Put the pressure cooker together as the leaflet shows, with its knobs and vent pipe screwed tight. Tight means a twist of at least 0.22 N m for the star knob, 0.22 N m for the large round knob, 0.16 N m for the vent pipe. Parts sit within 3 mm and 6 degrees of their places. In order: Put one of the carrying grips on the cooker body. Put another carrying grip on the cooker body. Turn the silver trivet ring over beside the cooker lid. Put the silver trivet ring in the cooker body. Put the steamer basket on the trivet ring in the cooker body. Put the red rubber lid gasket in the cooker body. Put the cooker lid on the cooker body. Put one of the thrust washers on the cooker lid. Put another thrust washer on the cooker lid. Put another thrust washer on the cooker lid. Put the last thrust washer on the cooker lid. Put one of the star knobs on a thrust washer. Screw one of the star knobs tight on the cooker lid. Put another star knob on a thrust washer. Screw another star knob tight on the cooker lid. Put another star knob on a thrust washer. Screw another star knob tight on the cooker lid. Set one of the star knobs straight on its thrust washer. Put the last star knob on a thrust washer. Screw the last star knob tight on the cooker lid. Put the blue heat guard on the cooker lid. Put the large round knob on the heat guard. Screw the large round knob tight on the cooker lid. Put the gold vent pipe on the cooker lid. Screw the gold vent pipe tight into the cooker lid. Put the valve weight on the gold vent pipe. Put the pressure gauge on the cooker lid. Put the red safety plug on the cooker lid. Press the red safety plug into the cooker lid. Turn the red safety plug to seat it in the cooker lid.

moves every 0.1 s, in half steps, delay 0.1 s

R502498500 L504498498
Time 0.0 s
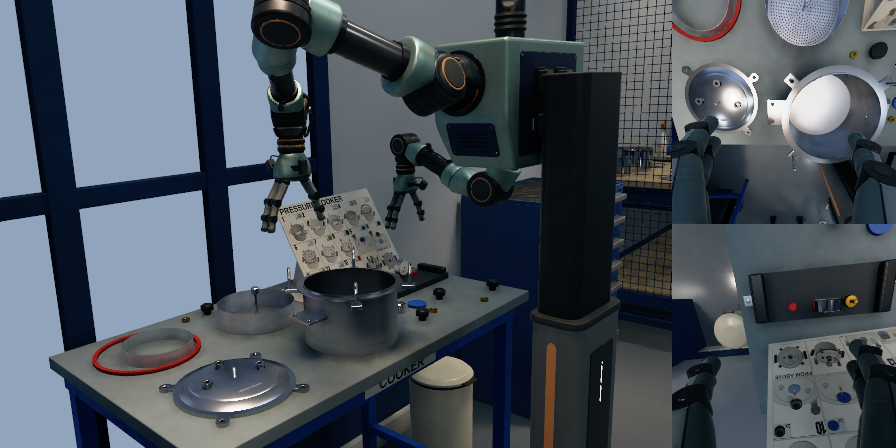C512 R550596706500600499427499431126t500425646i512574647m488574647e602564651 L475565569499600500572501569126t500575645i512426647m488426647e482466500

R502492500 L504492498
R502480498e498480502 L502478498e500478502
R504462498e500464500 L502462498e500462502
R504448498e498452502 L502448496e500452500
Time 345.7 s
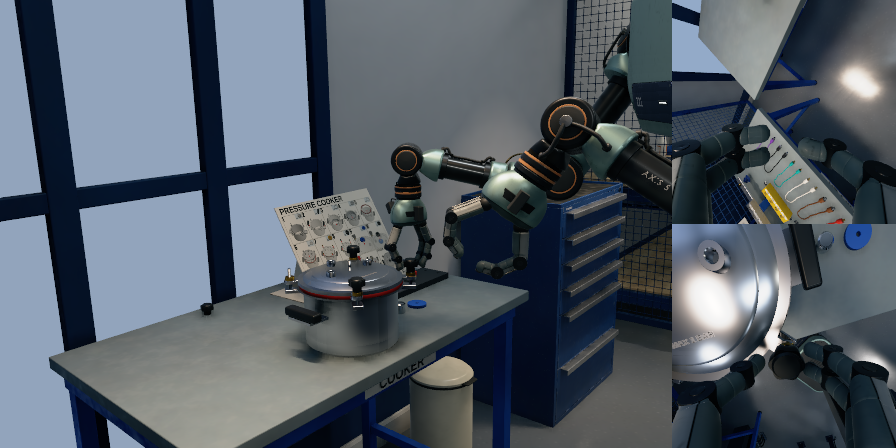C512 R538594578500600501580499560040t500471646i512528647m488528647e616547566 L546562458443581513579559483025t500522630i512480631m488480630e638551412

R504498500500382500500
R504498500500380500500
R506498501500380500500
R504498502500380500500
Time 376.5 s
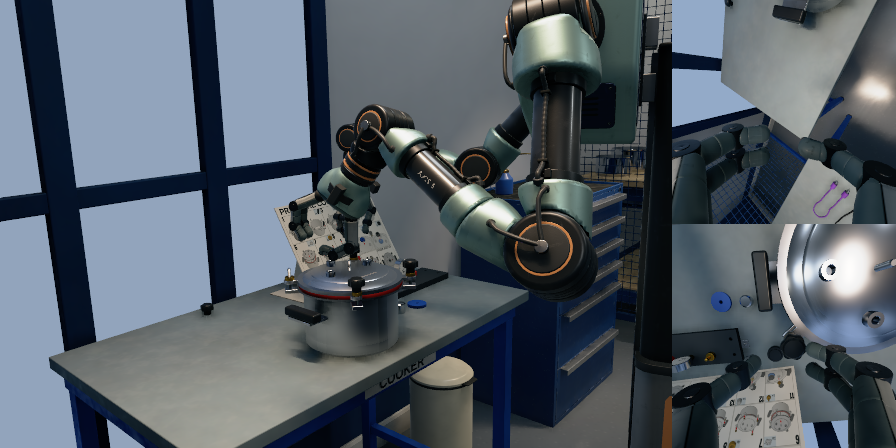C512 R510584620500600499427499431045t500468645i512530646m488530646e580543586 L489562493448581527572558463025t500522630i512480631m488480630e565552424

R502498498
R502498498
hold
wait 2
R500498500
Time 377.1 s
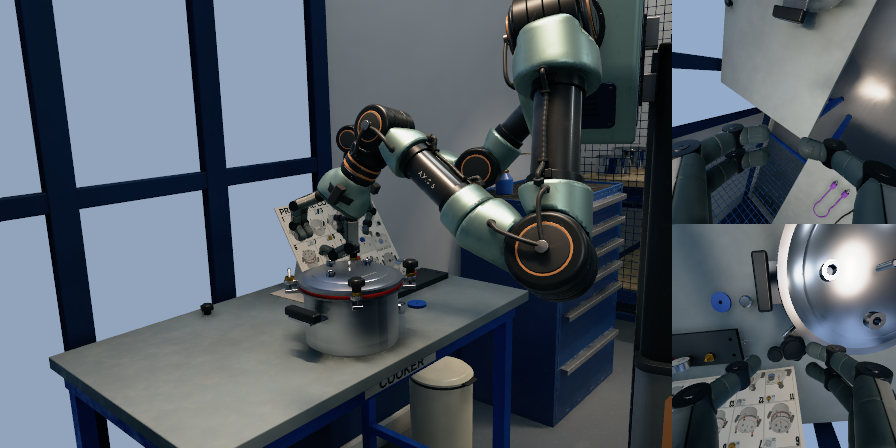C512 R510584620500600499427499431045t500468645i512530646m488530646e580543586 L489562493448581527572559463025t500522630i512480631m488480630e565552424

hold
hold
hold
R498510498
R490524495500498500500
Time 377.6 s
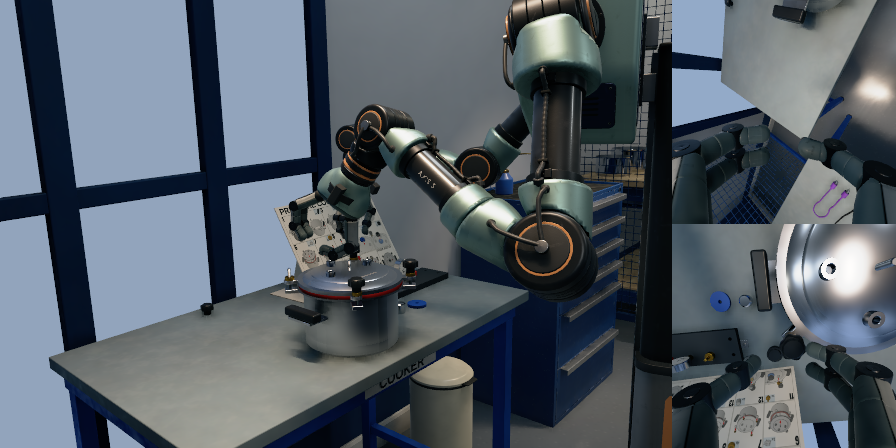C512 R509584620500600499427499431045t500468645i512530646m488530646e580543586 L489562493448581527572559463025t500522630i512480631m488480630e565552424

R488536495500496500500
R490542495500496500500
R498534498
R502522500
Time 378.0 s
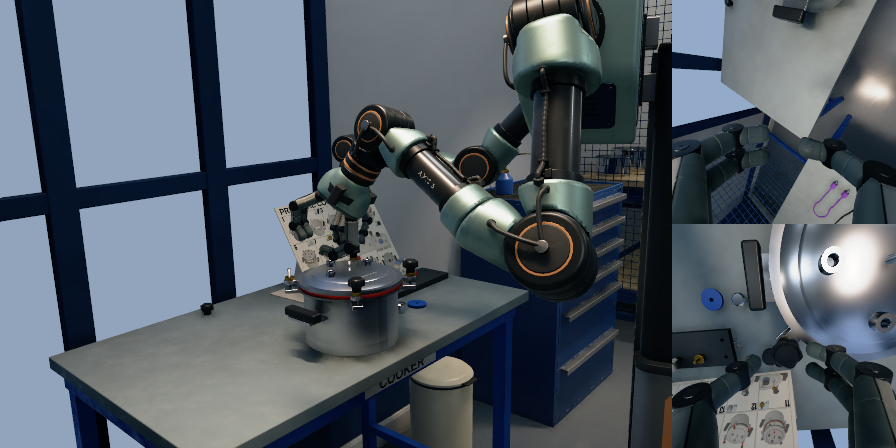C512 R507592619501600499429500430045t500468645i512530646m488530646e579542585 L489562493448581527572559463025t500522630i512480631m488480630e565552424

R504512502
hold
R502498500
hold
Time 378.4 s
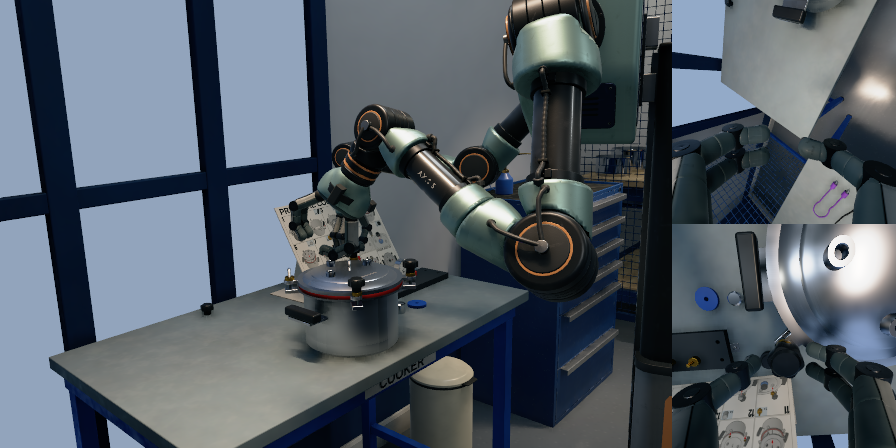C512 R507595619501600499429500430045t500468645i512530646m488530646e579542585 L489562493448581527572559463025t500522630i512480631m488480630e565551424

Rt500503500i500496500m500497500
Rt500504500m500496500
Rt500504500i500496500m500496500
R504496500t500504500i500496500m500496500
Rt500504500i500496500m500496500
R504498500500504500500t500504500i500496500m500496500
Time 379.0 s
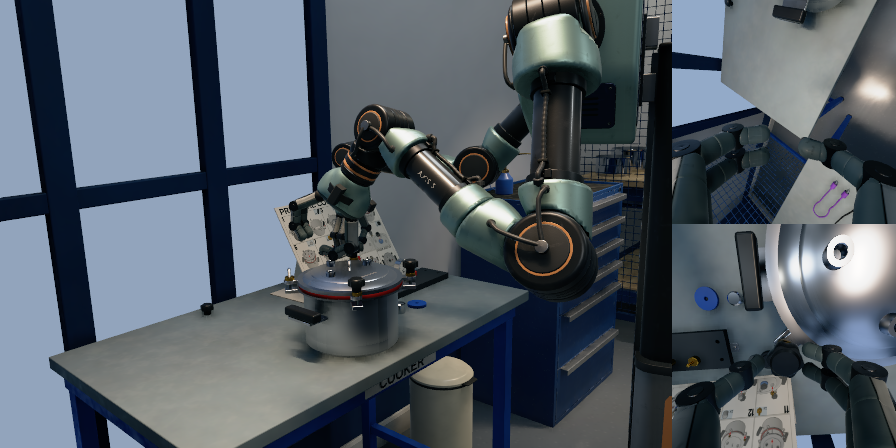C512 R507595619501600499429500430036t500472645i512526646m488526646e579542585 L489562493448581527572559463025t500522630i512480631m488480630e565552424

R504500500500506500500t500504500i500496500m500496500
R502500502500510500500t500504500i500495500m500496500
R502500504500512500500t500504500m500496500
R502498502500516500500t500504500i500495500m500496500
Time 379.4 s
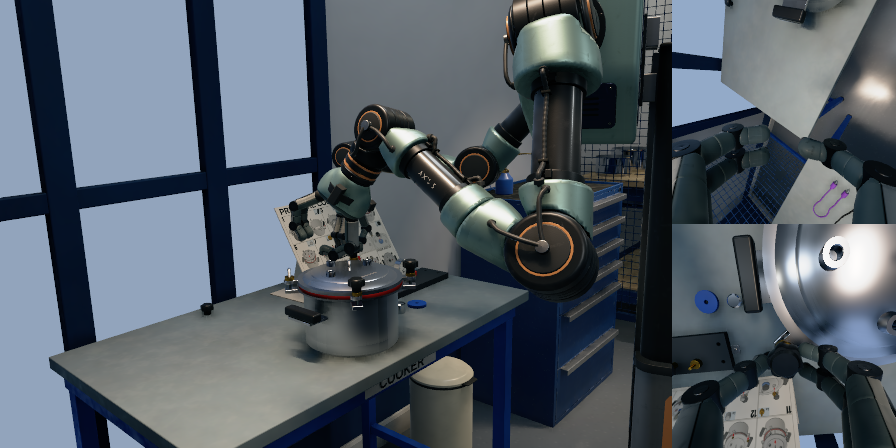C512 R507595619501600499426500433028t500477645i512522646m488522646e579542585 L489562493448581527572559463025t500522630i512480631m488480630e565552424

R502500502500520500500t500504500i500495500m500495500
R502500502500524502500t500505500i500499500m500495500
R502502504500526502500t500501500i500501500m500494500
R504502504500528500500m500494500
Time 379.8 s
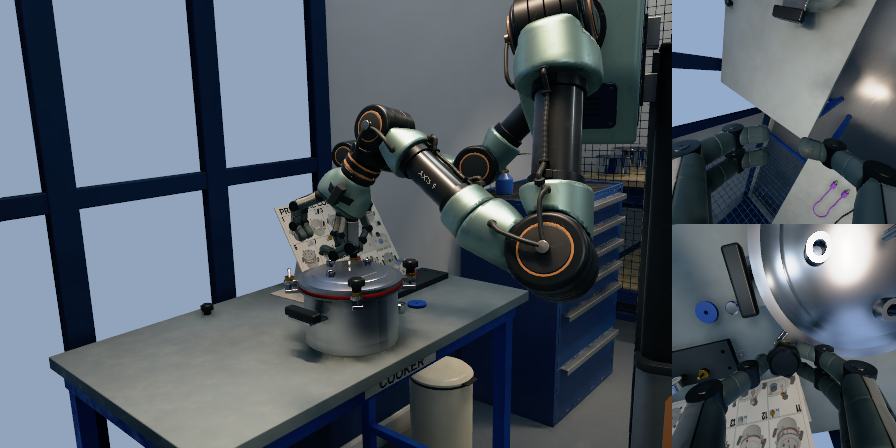C512 R507594619500600498417499444024t500479646i512520647m488519647e579542586 L489562492448581527572559463025t500522630i512480631m488480630e565552424

R504502502500526500500m500493499
R504502502500516500500m500492499
Rt500506498i500495499m500494498
Rt500515494i500488496m500488495
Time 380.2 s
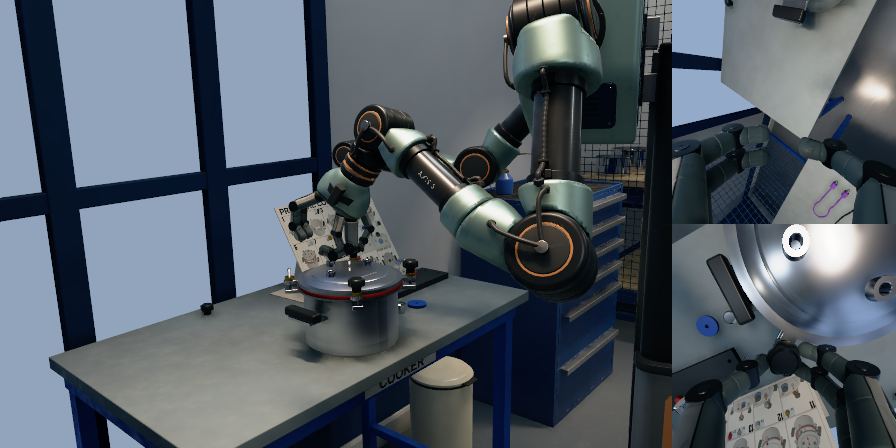C512 R507594619499600498409499458025t500477646i512522647m488516648e580542586 L489562493448581527572559463025t500522630i512480631m488480630e565552424

Rt500523490i500481493m500484492
R507504493498500498500t500522490i500480492m500485493
Rt500518492i500480493
Ri500478493m500495498
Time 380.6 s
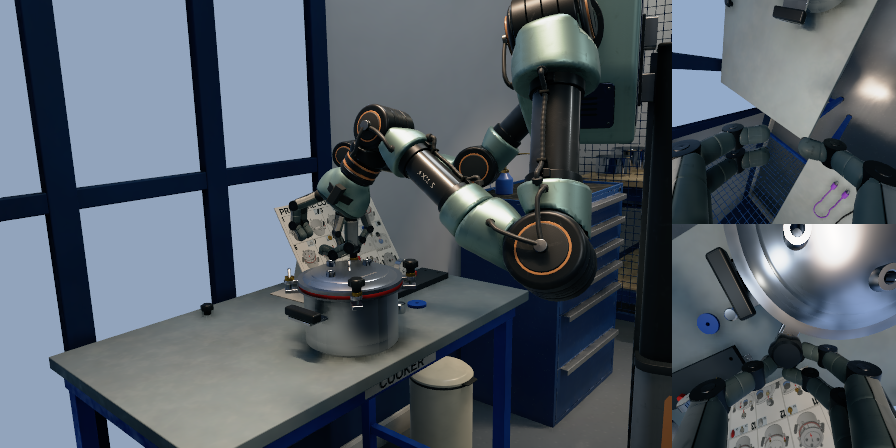C512 R507594621500600499409499459009t500487642i512524647m488502641e580542586 L489562493448581527572558463025t500522630i512480631m488480630e565551424

Rt500514494
Ri500477493
Rt500508498i500479493m500500501
Rm500498500
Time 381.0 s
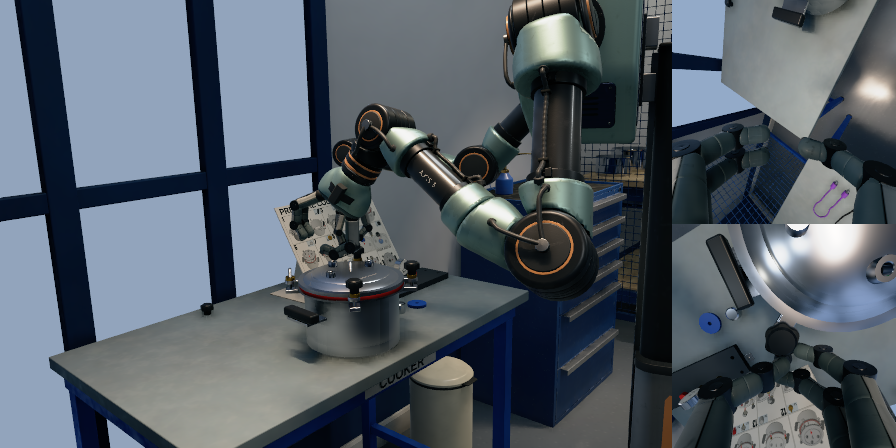C512 R507593620499600499409499459000t500499637i512513644m488496639e579542586 L489562493448581527572559463025t500522630i512480631m488480630e566551424

Rt500504500i500492498m500496500
Rt500488509i500507506m500508507
Rt500489509i500507506
Rt500492507i500505505m500508505
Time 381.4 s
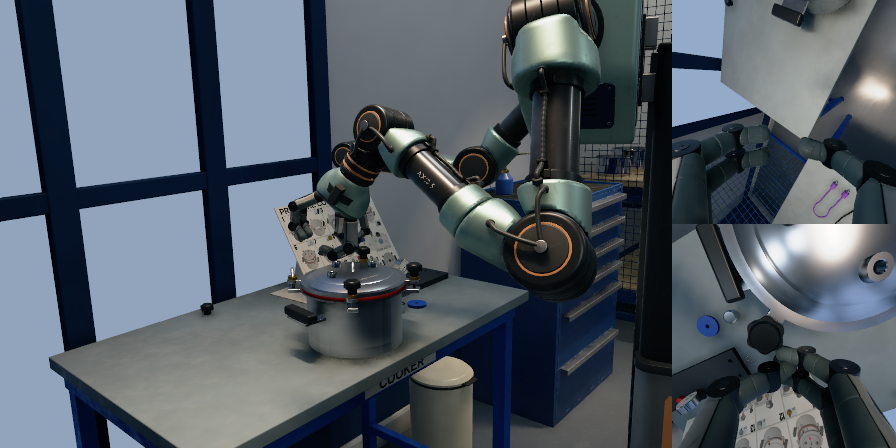C512 R507595619500600498409499459000t500502638i512501642m488496641e579542586 L489562493448581527572558463025t500522630i512480631m488480630e565551424

Rt500498503i500499502
Rt500502499i500498499m500498499
Rt500511494i500491495m500490495
Rt500519489i500485492m500484492
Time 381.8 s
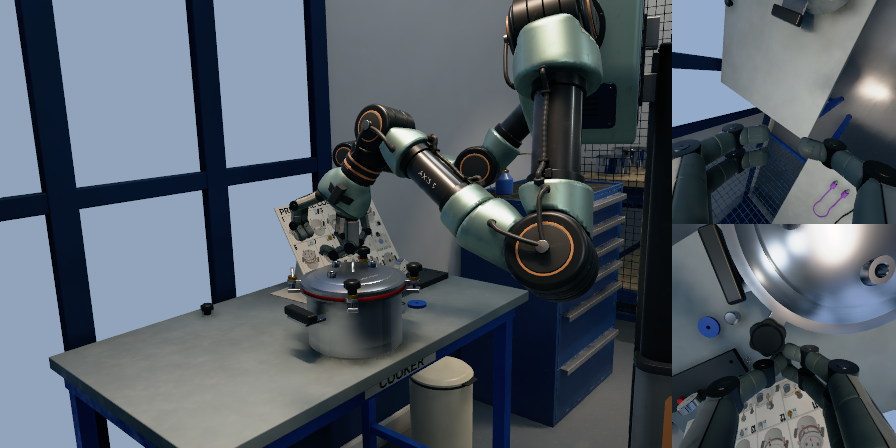C512 R507594619500600498409499459000t500494645i512506647m488504646e580542586 L489562493448581527572559463025t500522630i512480631m488480630e565551424

Rt500518489i500485493m500485492
Rt500512493i500490495m500490495
R507498495500500500500t500502499i500497499m500498499
Rt500493505i500504503m500506503
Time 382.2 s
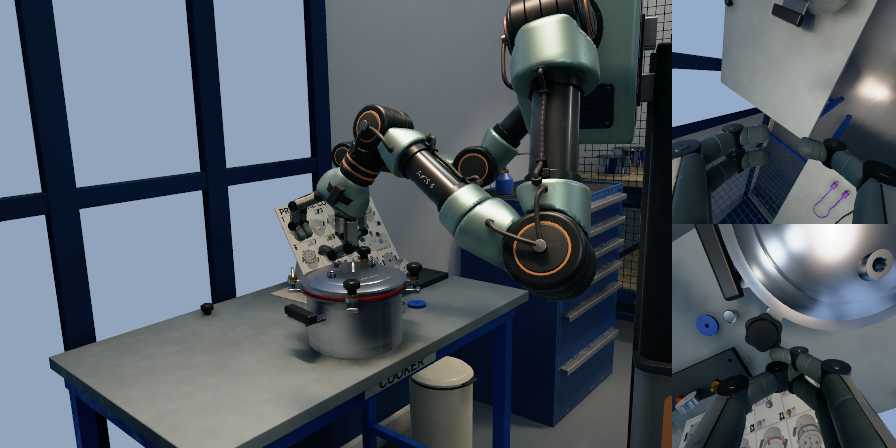C512 R507595620500600498409499459000t500512635i512493640m488490639e579542586 L489562493448581527572558463025t500522630i512480631m488480630e565551424

Rt500482510i500512507m500515507
Rt500484509
Ri500508504
Rt500515491i500487493m500488494
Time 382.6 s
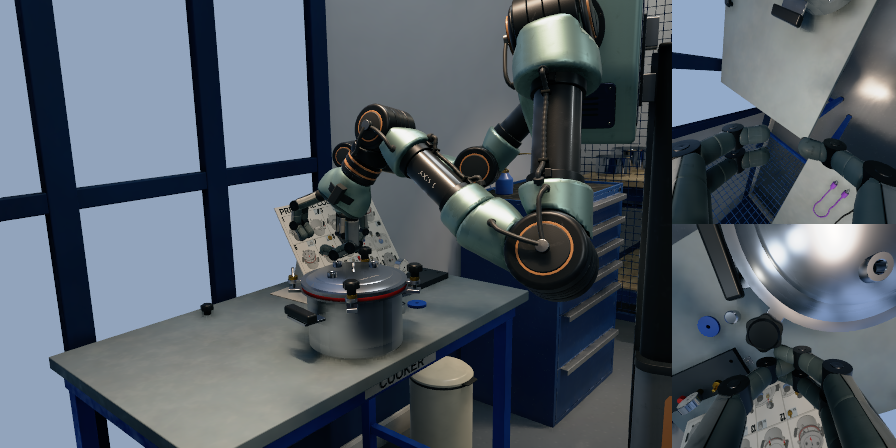C512 R508595619500600498409499459000t500501642i512500645m488499644e580542586 L489562493448581527572559463025t500522630i512480631m488480630e566551424

R502498502t500517490i500485492m500486493
Rt500493502i500503501m500504502
Ri500509505m500510505
hold
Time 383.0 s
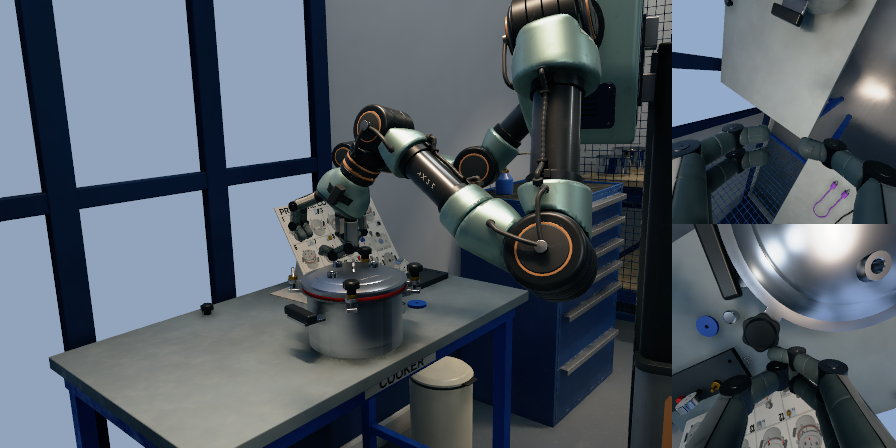C512 R507595619500600498409499459000t500509638i512493641m488493641e579542586 L489562493448581527572558463025t500522630i512480631m488480630e565552424

Rt500492504m500507503
Rt500494503
Rm500503501
hold
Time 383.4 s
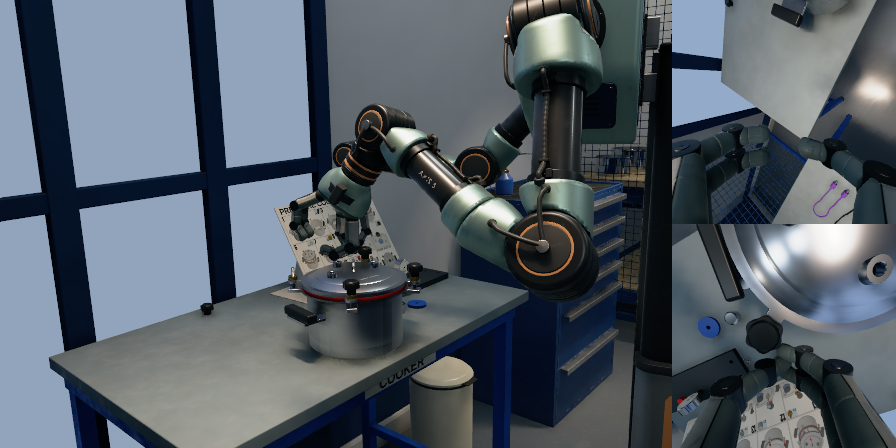C512 R508594619500600498409499459000t500498644i512501646m488501646e580542586 L489562493448581527572559463025t500522630i512480631m488480630e565551424

Rt500502499i500498499m500498499
Rt500505498i500496498m500496498
Rt500506497i500495497m500495497
Rt500504498m500495498
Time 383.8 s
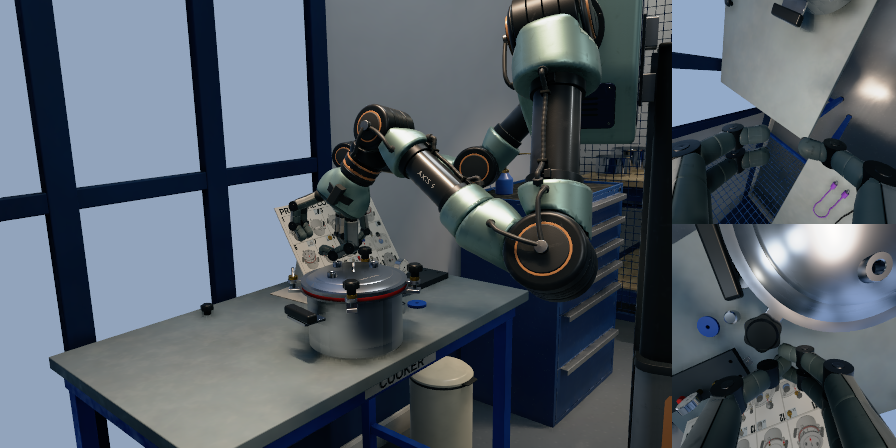C512 R507595619500600498409499459000t500499644i512502646m488502646e580542586 L489562493448581527572559463025t500522630i512480631m488480630e565552424

Rt500504498m500495498
Rt500506497i500494497m500494497
Rm500494497
Rt500505497
hold
Rt500506497m500494497
Rt500508496i500492496m500492496
hold
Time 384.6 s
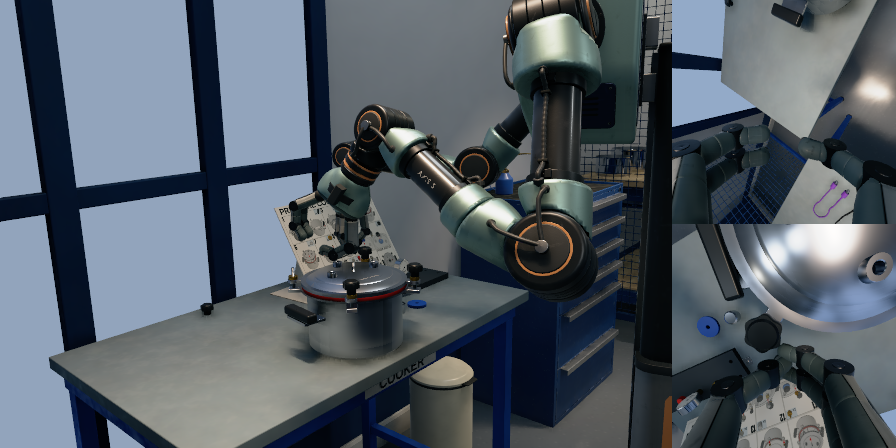C512 R507595619500600498409499459000t500500643i512502646m488502646e580542586 L489562493448581527572559463025t500522630i512480631m488480630e565552424

hold
Rt500507497i500493497m500493497
hold
Rt500506497i500494497m500494497
Rt500502499i500497498m500497498
hold
Rt500504498i500495498m500495498
Rt500507497i500493497m500493497
hold
Rt500503498i500496498m500496498
Rt500500499i500498499m500498499
Rt500501500i500497499m500497499
Rt500507497i500493497m500493497
Rt500508496i500493496
Rt500501500i500498499m500498499
Rt500499500
Rt500501500i500497499m500497499
Rt500502499
Rt500503499i500496498m500496498
Rt500499500i500499499m500499499
hold
Rt500502499i500497498m500497498
Rt500508496i500492496m500492496
Rt500509495i500491496m500491496
Rt500508496i500492496m500492496
Rt500506497i500493497m500493497
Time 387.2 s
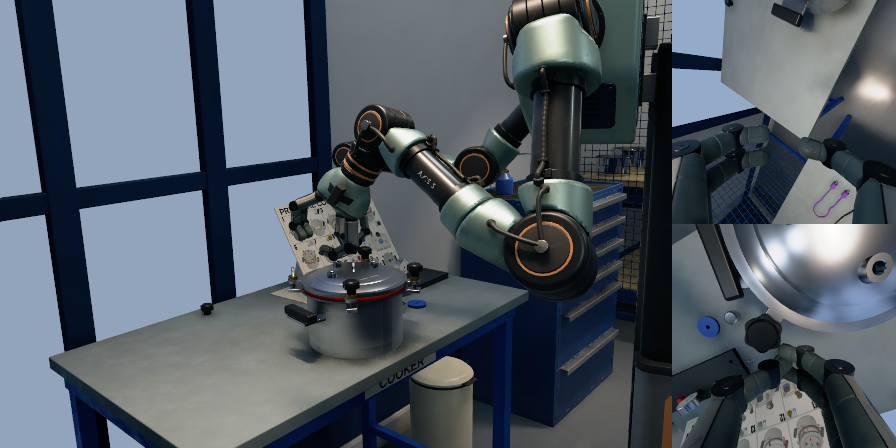C512 R507595619500600498409499459000t500499644i512502646m488502646e580542586 L489562493448581527572559463025t500522630i512480631m488480630e565552424

hold
Ri500494497m500494497
Rt500505498
Ri500495498m500495498
Rt500504498
Rt500503498i500496498m500496498
Rt500501500i500497499m500497499
Rt500503499i500496498m500496498
hold
Rt500499500i500499499m500499499
Rt500499500
Rt500502499i500497498m500497498
Rt500508496i500492496m500492496
Rt500509496i500491496m500491496
Rt500507496i500492496m500492496
Rt500505497i500494497m500494497
Rt500504498i500495498m500495498
Rt500506497i500494497m500494497
Ri500493497m500493497
Rt500505497i500494497m500494497
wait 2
Rt500507496i500493496m500493496
Rt500508496i500492496m500492496
Rt500509496i500491496m500491496
Rt500510495
Rt500507497i500493497m500493497
Rt500502499i500497498m500497498
Rt500501500i500498499m500498499
hold
Rt500503498i500495498m500495498
Rt500501499i500497498m500497498
Rt500502499
Rt500505497i500494497m500494497
Rt500509496i500491496m500491496
Rt500509495
Rt500508496i500492496m500492496
Rt500503498i500496498m500496498
Rt500504498
Rt500505498i500495498m500495498
Rt500507497i500493497m500493497
Rt500505497i500494497m500494497
Rt500502499i500497498m500497498
Rt500490501i500509500m500509500
Rt500475503i500520501m500520501
Rt500470503i500525501m500525501
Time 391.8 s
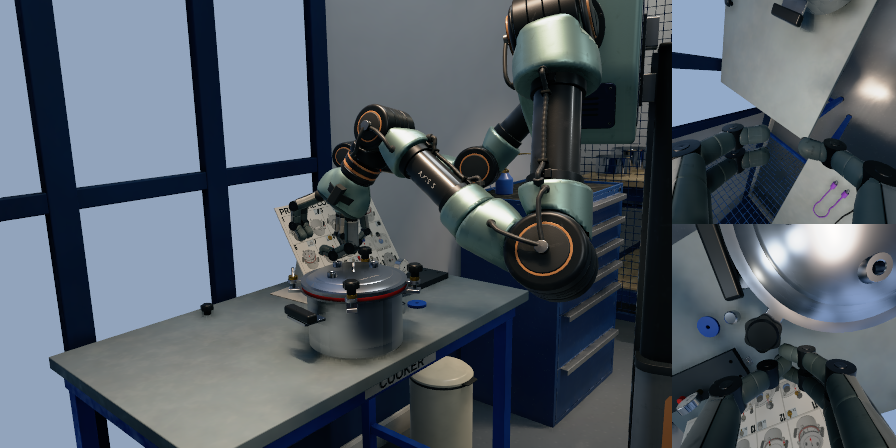C512 R507595619500600498409499459000t500497642i512505645m488505645e580542586 L489562493448581527572559463025t500522630i512480631m488480630e565552424

Rt500477502i500521501m500521501
Rt500489500i500513500m500513500
hold
hold
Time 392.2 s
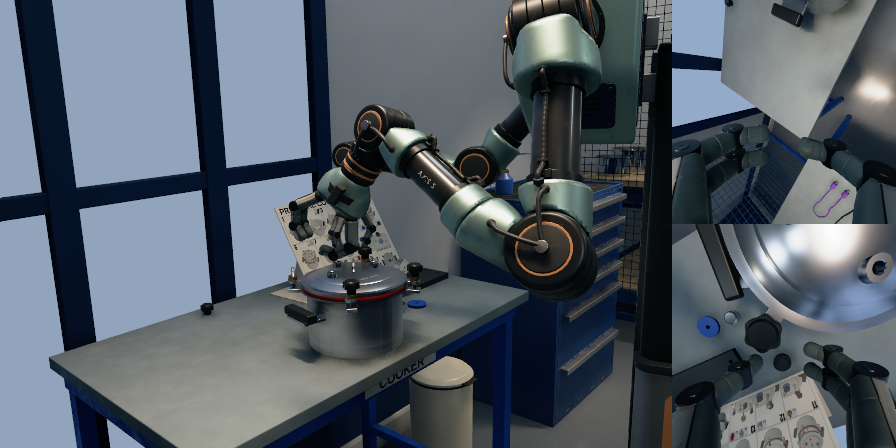C512 R507595619500600498409499459042t500469646i512529647m488529647e580542586 L489562493448581527572559463025t500522630i512480631m488480630e565552424

hold
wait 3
R508498501
R516498501500496500500
R526498498500492500500
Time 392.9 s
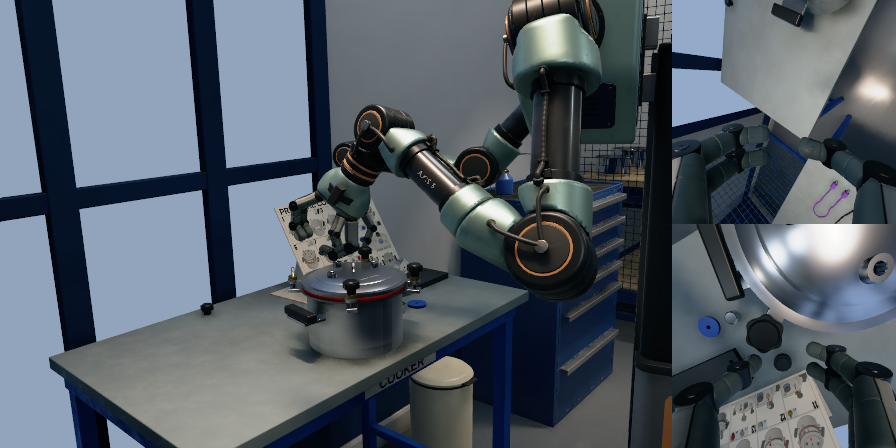C512 R508595619500600498409499459045t500469646i512530647m488531647e580543586 L489562493448581527572559463025t500522630i512480631m488480630e565552424

R529498491500492500500
R528498482500492500500
R522498476500492500500
R518498478500494500500
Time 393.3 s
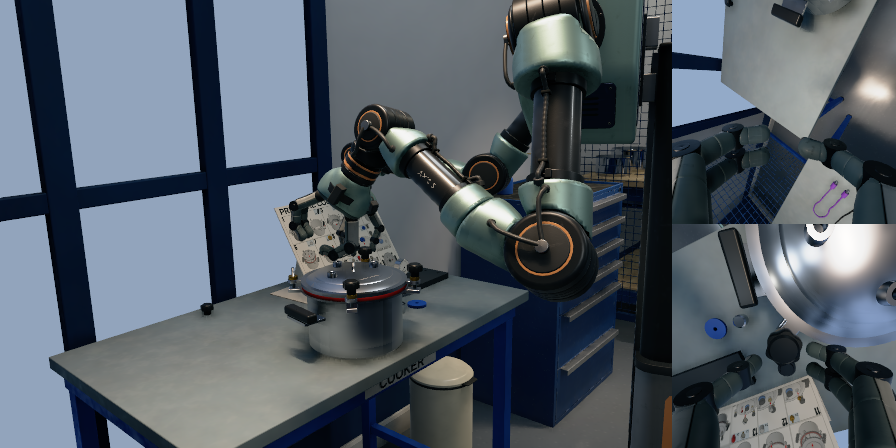C512 R513594617500600498412499453045t500469646i512530647m488531647e584546583 L489562493448581527572559463025t500522630i512480631m488480630e565552424

R514498483
R509498489
hold
hold
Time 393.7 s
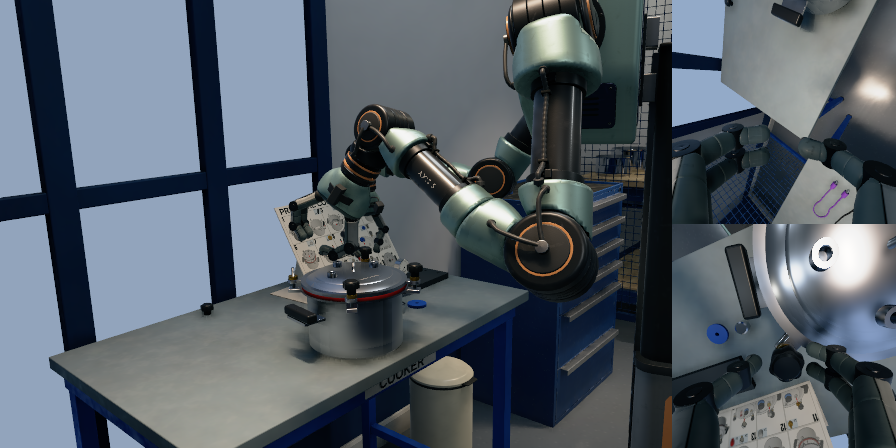C512 R515594613500600499413499452045t500469646i512530647m488531647e587548580 L489562493448581527572559463025t500522630i512480631m488480630e565552424

hold
R500498500t500508500i500492500m500493500
R498498498t500512500i500488500m500488500
Rt500511500i500489500m500488500
R500498498500502500500t500507498i500495499m500495499
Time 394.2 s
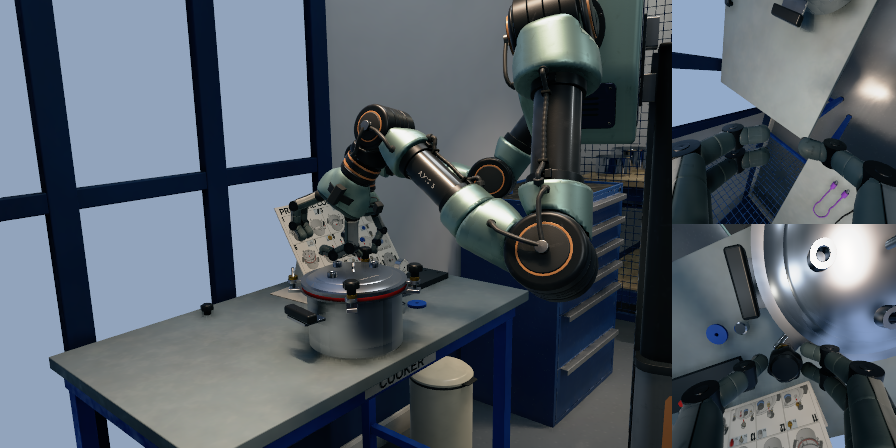C512 R515594613500600499412500452029t500476646i512522647m488523647e586548580 L489562493448581527572559463025t500522630i512480631m488480630e565552424

Rt500517494i500489496m500488496
R504502496500504500500t500523490i500483494m500484494
R502504496500506500500t500521492i500485495
R502508496498510500500t500519493i500487496m500487496
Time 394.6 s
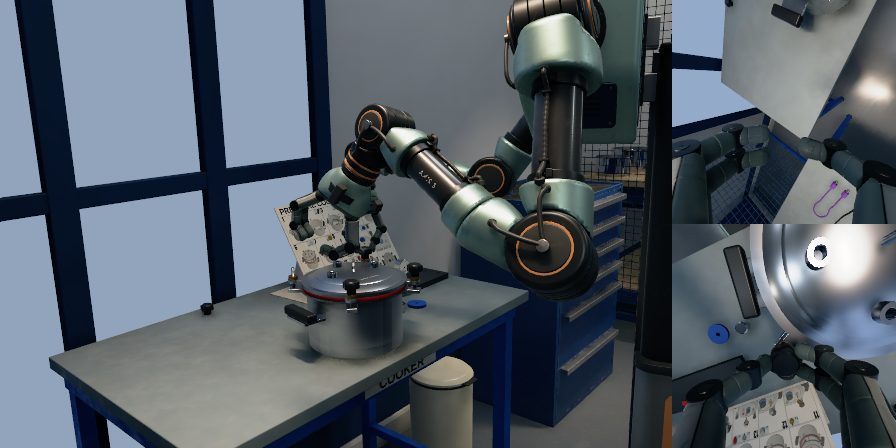C512 R515593614500600499411500454020t500481644i512518645m488519646e586548580 L489562493448581527572559463025t500522630i512480631m488480630e565552424

R502510496498516500500t500518493i500488496
R502512496500520500500t500517494i500489497m500488497
R502518496500522500500t500512496i500490497m500489497
R506526499498522498500
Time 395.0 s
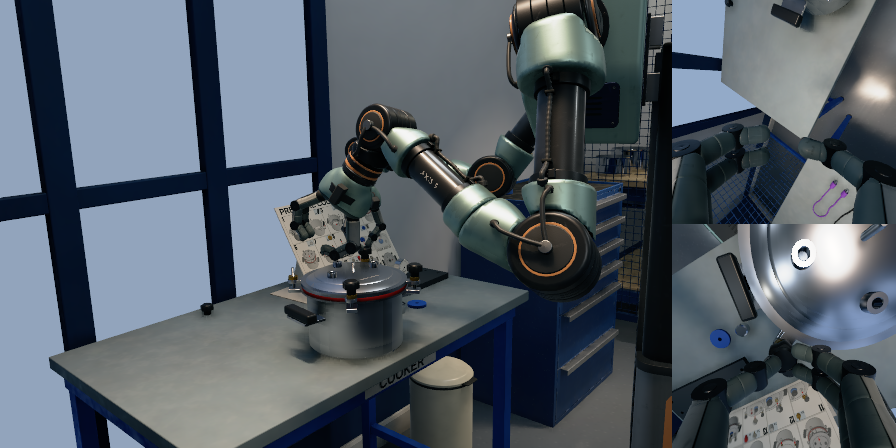C512 R514591613498600500407498464006t500492640i512515645m488515645e585548580 L490562492448581527572559464025t500522630i512480631m488480630e565552425

Rt500499503i500495499m500494499
R510524503498506496500t500494505i500498500m500497500
Rt500491506i500500501m500499501
Rt500491505i500500501m500499500
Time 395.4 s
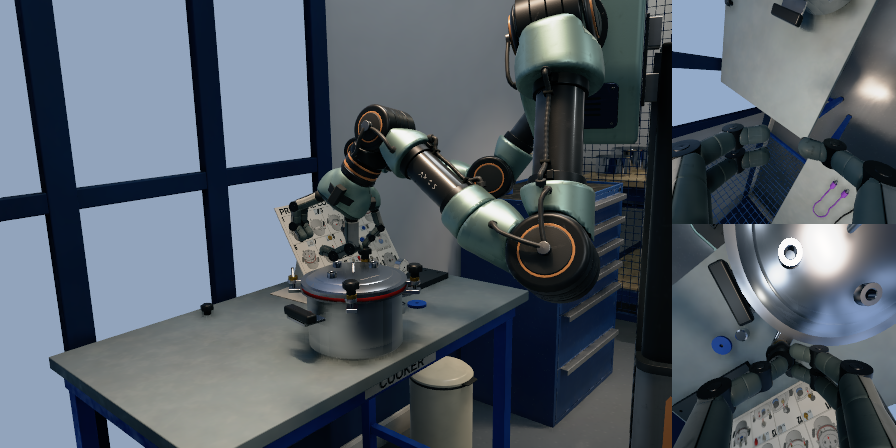C512 R514591613498600499404498471003t500494639i512514645m488515645e585548580 L489562492448581527572559464025t500522630i512480631m488480630e565552425

Rt500492504i500500501m500499500
Rt500493504m500499500
Rt500494504i500499500
Rt500497503
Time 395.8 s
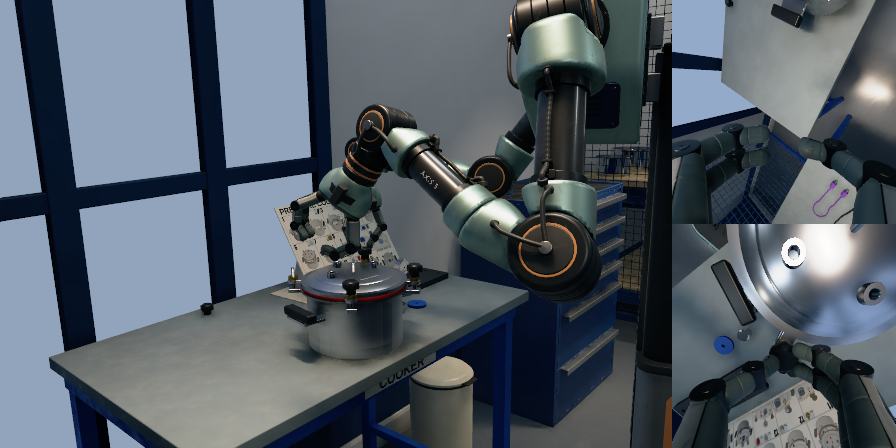C512 R515591613499600499404499471014t500486642i512517647m488518646e585548580 L489562492448581527572559464025t500522630i512480631m488480630e565552425

Rt500500502i500497499m500497499
Rt500503501m500496499
Rt500503500
hold
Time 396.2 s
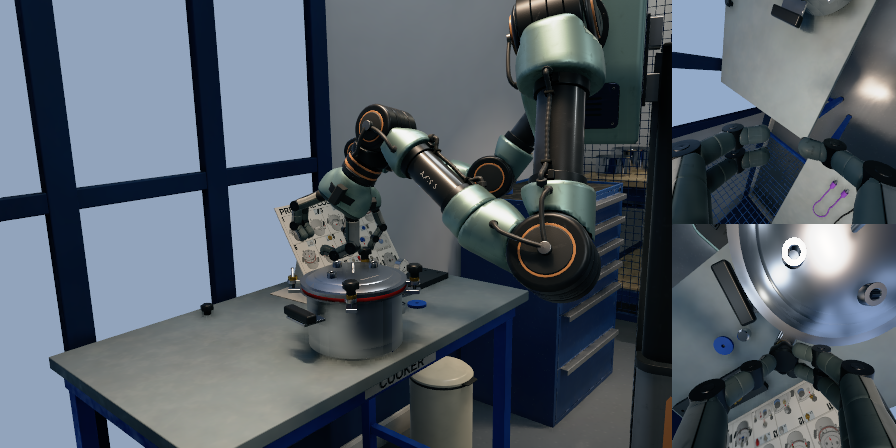C512 R515591613499600499404499471016t500484644i512516646m488518646e585548580 L489562492448581527572559464025t500522630i512480631m488480630e565552425

Rt500502500
Rm500497500
Rm500496500
Rt500503500
hold
hold
Rt500502500
hold
Rm500497499
Rt500503500m500496499
Rt500504500
Rt500505499i500496499m500494499
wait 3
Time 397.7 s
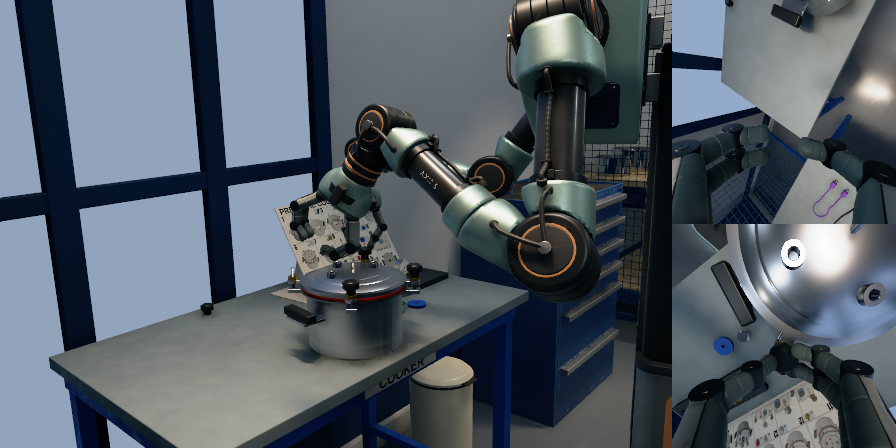C512 R515591612499600499404499471015t500484643i512515646m488517646e585548580 L489562492448581527572559464025t500522630i512480631m488480630e565552425

hold
hold
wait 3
Rt500506500
Rt500507500i500496499m500494499
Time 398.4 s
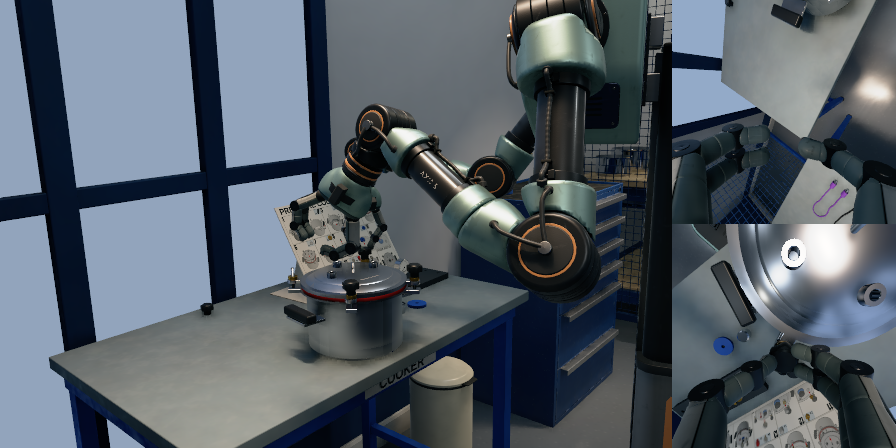C512 R515591612499600499404499471015t500484643i512515646m488517646e585548580 L489562492448581527572559464025t500522630i512480631m488480630e565552425

Rt500506499
Rt500505499i500496499m500495499
Rt500503500i500498500m500496500
Rt500501501i500499500m500497500
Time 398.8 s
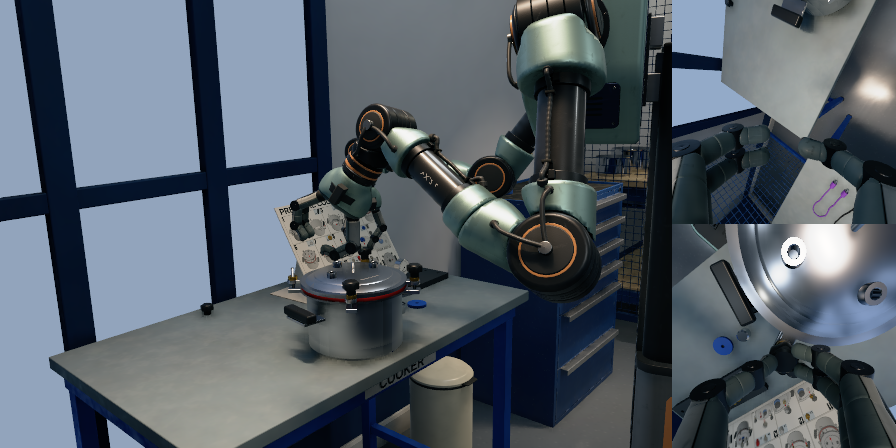C512 R515591612499600499404499471015t500485644i512516646m488518646e585548580 L490562492448581527572559464025t500522630i512480631m488480630e565552425

hold
Ri500499500m500498500
Rt500500501i500499500
Rt500501501
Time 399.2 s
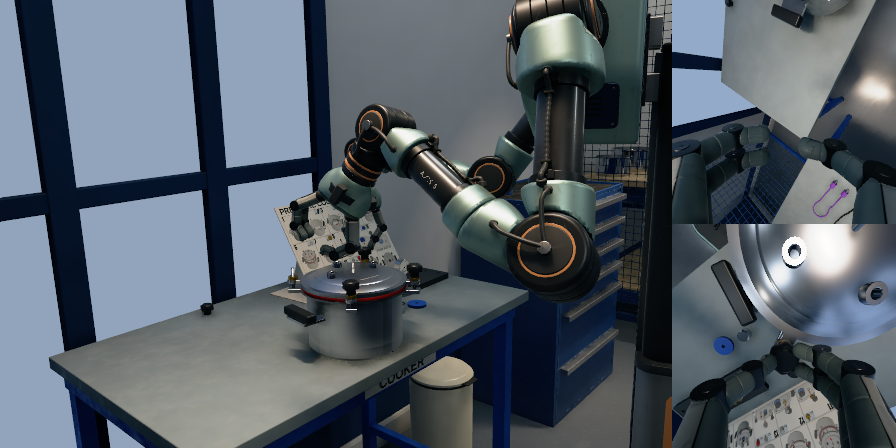C512 R515592613499600499404499472016t500484644i512517646m488518646e585548580 L489562492448581527572559464025t500522630i512480631m488480630e565552425

Rt500500501
Rt500502501i500498500
hold
Rt500500501
